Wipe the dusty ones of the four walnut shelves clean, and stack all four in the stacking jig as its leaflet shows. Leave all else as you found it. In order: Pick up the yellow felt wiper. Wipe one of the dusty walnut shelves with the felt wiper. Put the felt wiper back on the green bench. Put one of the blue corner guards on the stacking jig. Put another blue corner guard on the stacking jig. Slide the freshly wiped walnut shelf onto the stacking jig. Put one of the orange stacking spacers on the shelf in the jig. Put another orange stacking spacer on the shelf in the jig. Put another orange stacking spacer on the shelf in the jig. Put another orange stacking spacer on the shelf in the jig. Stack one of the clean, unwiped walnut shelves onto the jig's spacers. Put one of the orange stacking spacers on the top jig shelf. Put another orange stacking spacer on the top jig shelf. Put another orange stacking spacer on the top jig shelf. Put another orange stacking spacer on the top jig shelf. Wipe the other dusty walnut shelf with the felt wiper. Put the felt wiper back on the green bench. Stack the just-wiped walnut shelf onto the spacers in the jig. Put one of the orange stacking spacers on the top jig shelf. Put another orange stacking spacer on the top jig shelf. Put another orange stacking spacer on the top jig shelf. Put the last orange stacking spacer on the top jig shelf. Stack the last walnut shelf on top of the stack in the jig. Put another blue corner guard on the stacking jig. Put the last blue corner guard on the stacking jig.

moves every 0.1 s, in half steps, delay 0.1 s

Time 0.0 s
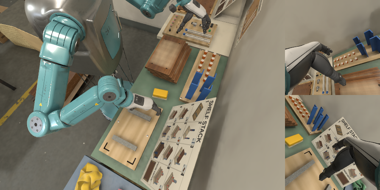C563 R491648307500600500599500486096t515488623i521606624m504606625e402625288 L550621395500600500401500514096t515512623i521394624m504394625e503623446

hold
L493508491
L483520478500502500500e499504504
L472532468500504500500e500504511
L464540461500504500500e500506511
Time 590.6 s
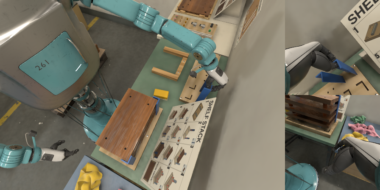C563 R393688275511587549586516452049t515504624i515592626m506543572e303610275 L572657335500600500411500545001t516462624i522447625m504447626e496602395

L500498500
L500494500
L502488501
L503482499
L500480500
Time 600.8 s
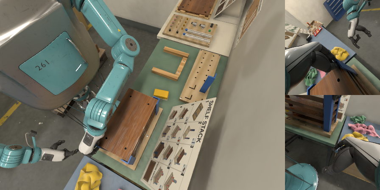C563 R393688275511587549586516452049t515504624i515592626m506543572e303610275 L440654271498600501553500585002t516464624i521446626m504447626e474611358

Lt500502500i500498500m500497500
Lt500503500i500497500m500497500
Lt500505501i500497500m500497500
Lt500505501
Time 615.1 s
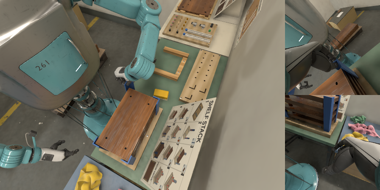C563 R393688275511587549586516452049t515504624i515592626m506543572e303610275 L469648342497600499588502453001t515462624i521446626m504447625e498598396

hold
L501500498
L500502496503502499500
L501504492506502500500
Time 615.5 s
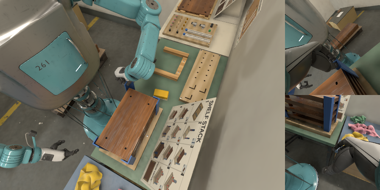C563 R393688275511587549586516452049t515504624i515592626m506543572e303610275 L470648342497600500588502452001t515462624i521446626m504447625e498598396

L500506489506502500500
L498506489506502502500t500491497i500506497m500503499
L497504490506502502500e500492478
L499504491504502500500e503486482
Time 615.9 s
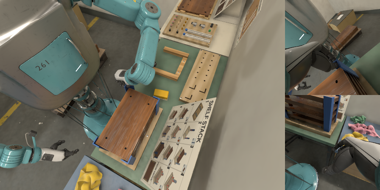C563 R393688275511587549586516452049t515504624i515592626m506543572e303610275 L469649340496600504587505451001t515462624i521446625m504446625e498599392

L500502494503502499500e503488486
L501502496e503494493
hold
hold
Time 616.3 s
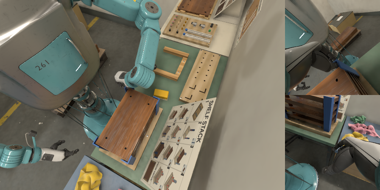C563 R393688275511586549586516452049t515504624i515592626m506543572e303610275 L469650339497600506587506451001t515462624i521446625m504446626e498597389

hold
L499498502
L499498502499498502500
L499500502497498501500
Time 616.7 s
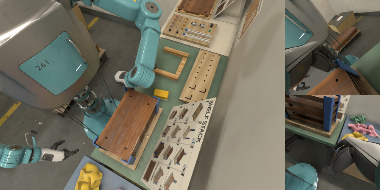C563 R393688275511587549586516452049t515504624i515592626m506543572e303610275 L469650339496600505587506451001t515462624i521446625m504446626e498597390

L499502502496498500500
L499500502496498500500i499505498
L499500502496498500500
L499500502496498500500
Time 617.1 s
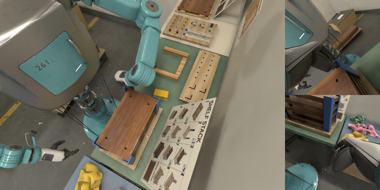C563 R393688275511587549586516452049t515504624i515592626m506543572e303610275 L469650339496600502588505452001t515462624i521446625m504446626e499597392

hold
hold
hold
L501500498
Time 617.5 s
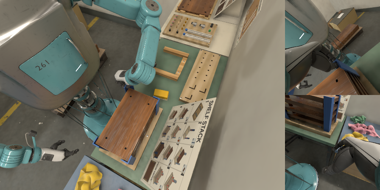C563 R393688275511587549586516452049t515504624i515592626m506543572e303610275 L469650340496600501588504452001t515462624i521446625m504446626e499597393

L501500496
L501500496500502500500
hold
hold
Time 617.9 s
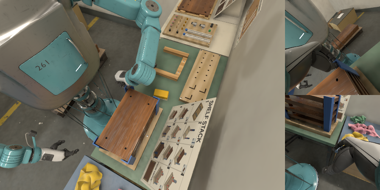C563 R393688275511587549586516452049t515504624i515592626m506543572e303610275 L469650339496600501587504452001t515462624i521446625m504446626e499597392

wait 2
L500502500
hold
L497502501
L498502499
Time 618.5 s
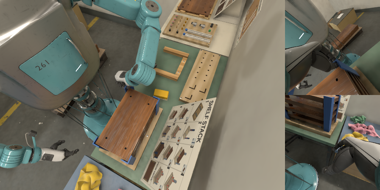C563 R393688275511587549586516452049t515504624i515592626m506543572e303610275 L469650339496600501587504452001t515462624i521446625m504446626e499597392

L500504500
hold
L500502500
L500502500
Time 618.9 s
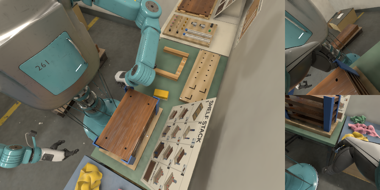C563 R393688275511587549586516452049t515504624i515592626m506543572e303610275 L469651339496600501587504452001t515462624i521446625m504446626e498597392

L500504500
L499504502
L499506502
L500506500
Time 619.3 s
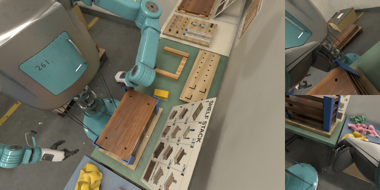C563 R393688275511587549586516452049t515504624i515592626m506543572e303610275 L469652339496600501587504452001t515462624i521446625m504446626e498598392

L501506498
L501504498
L500504500
hold
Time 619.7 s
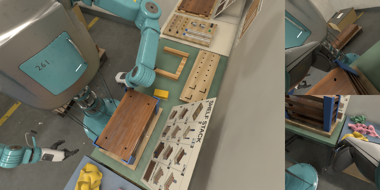C563 R393688275511587549586516452049t515504624i515592626m506543572e303610275 L469653339496600501587504452001t515462624i521446625m504446626e498598392

hold
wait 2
L502502501
L502504501
hold
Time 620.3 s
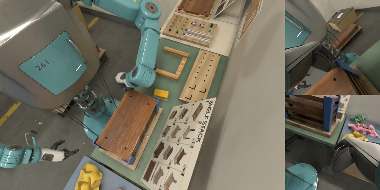C563 R393688275511587549586516452049t515504624i515592626m506543572e303610275 L469654339496600501587504452001t515462624i521446625m504446626e498599392

L500502500
L500500500
Lt499491497m500504498
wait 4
Lt500494498i500503499m500502499
Lt500499500i500501500m500501500
Lt500501500i500499500m500499500
Lt500502500i500499500m500499500
Lt500502500i500498500m500498500
Lt500503500i500497500m500497500
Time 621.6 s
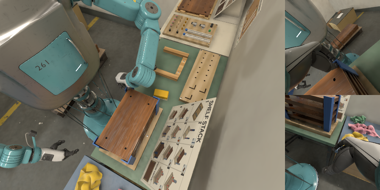C563 R393688275511587549586516452049t515504624i515592626m506543572e303610275 L469653339496600501587504452004t515463624i521444625m503445626e498598392

Lt500503500
Lt500504500
hold
hold
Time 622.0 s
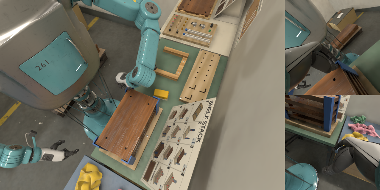C563 R393688275511587549586516452049t515504624i515592626m506543572e303610275 L469654339496600501587504452009t515466624i521441625m503442626e498598392

hold
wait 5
L499494502
L499488502
L500482500t500499501i500499500m500497500
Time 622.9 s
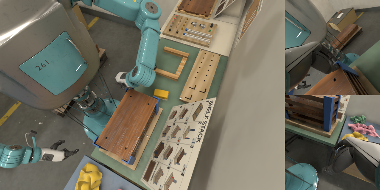C563 R393688275511587549586516452049t515504624i515592626m506543572e303610275 L469652339496600501587504452011t515467624i521441625m503442626e498598392

L499478497
L499476497
L498478499
L499488502
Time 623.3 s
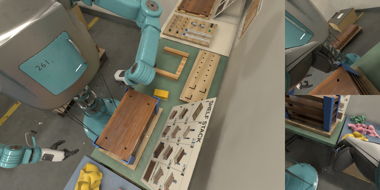C563 R393688275511587549586516452049t515504624i515592626m506543572e303610275 L469648339496600501587504452012t515466625i521440625m503439626e499596392

hold
L500500500m501500499
hold
L500500500500498500500t500502500i500498500m500499500
L505500504498492499500t500508500i500492500m500493500
L510498508499482497500t500513500i500487500m500487500
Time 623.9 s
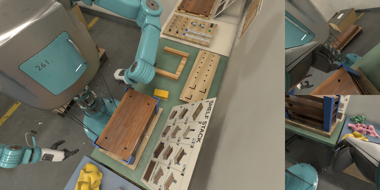C563 R393688275511587549586516452049t515504624i515592626m506543572e303610275 L469647339496600501588504453014t515467625i521439625m504439625e499596393

L517496513501472498500t500517500i500484500m500486500
L520496516501466498500t500518500i500483500m500484500
L523496519501464498500t500518500i500482500m500483500
L521494519501464498500t501516500i500484500m500483500
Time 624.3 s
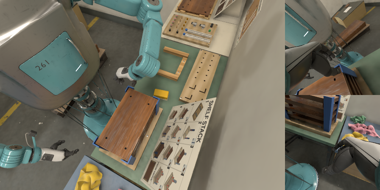C563 R393688275511586549586516452049t515504624i515592626m506543572e303610275 L473646342497600500596503472053t515487625i521419626m504420625e500595402

L519496518501462498500
L519496518499462497500
L518496520499462497500
L518494520501464498500
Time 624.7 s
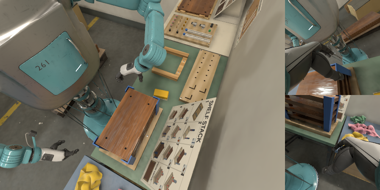C563 R393688275511586549586516452049t515504624i515592626m506543572e303610275 L476645345499600500600501496079t515500625i521406626m504406625e500594410

L518494520500464500500
L518496520500462500500e493480551
L519496522501462498500
L522498521501462498500
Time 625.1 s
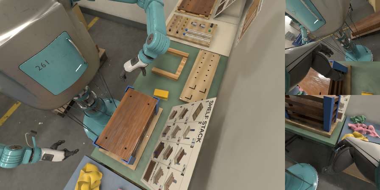C563 R393688275511586549586516452049t515504624i515592626m506543572e303610275 L481644350500600500596500528080t516500625i521406626m504406625e498590424

L522500521500464500500
L521502523497464501500
L519504522498462499500
L520504520500462500500
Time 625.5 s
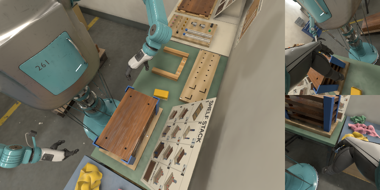C563 R393688275511586549586516452049t515504624i515592626m506543572e303610275 L485644355500600500585500553080t516500625i521406626m504406625e494587435

L518502520500464500500
L518502520500464500500
L520502520500462500500
L520502520500462500500
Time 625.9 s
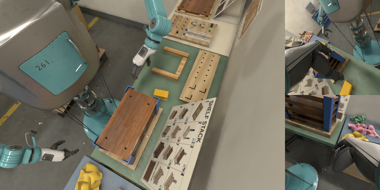C563 R393688275511586549586516452049t515504624i515592626m506543572e303610275 L489645359501600500570500572080t516500625i521406626m504406625e492584441

L520504520500462500500
L518506520500464500500
L516508521500464500500
L512508519498464499500
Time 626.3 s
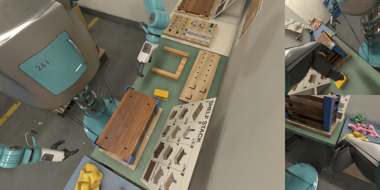C563 R393688275511586549586516452049t515504624i515592626m506543572e303610275 L494646363500600500544500590080t516500625i521406626m504406625e486578450

L509508521498462499500
L509508521500462500500
L509510521500462500500
L509510521500462500500
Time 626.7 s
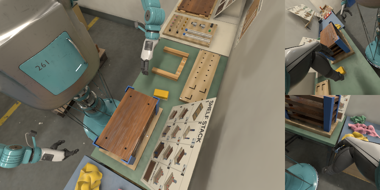C563 R393688275511586549586516452049t515504624i515592626m506543572e303610275 L496648368501600500518500598080t516500625i521406626m504406625e482573455

L510510519500464500500
L511508517500464500500
L509506516500466500500
L507504515500470500500
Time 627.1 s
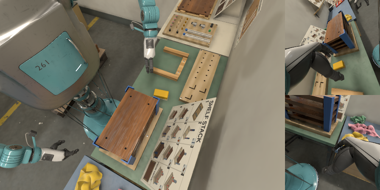C563 R393688275511587549586516452049t515504624i515592626m506543572e303610275 L498650371500600500494500600080t516500625i521406626m504406625e480570457

L506504513500476500500
L505504508499482502500
hold
hold
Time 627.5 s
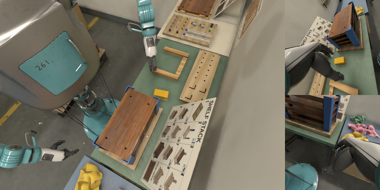C563 R393688275511587549586516452049t515504624i515592626m506543572e303610275 L499650374500600500475500597080t516500625i521406626m504406625e478568459

hold
hold
hold
hold
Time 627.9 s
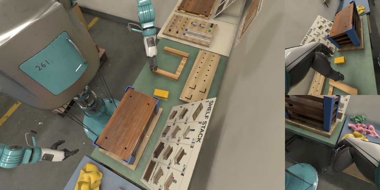C563 R393688275511587549586516452049t515504624i515592626m506543572e303610275 L499650374500600500475500597080t516500625i521406626m504406625e478568459

hold
hold
hold
hold
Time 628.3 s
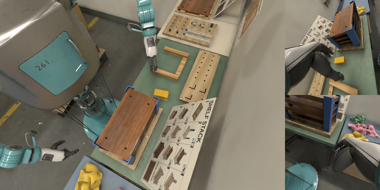C563 R393688275511587549586516452049t515504624i515592626m506543572e303610275 L499650374500600500475500597080t516500625i521406626m504406625e478568459

done
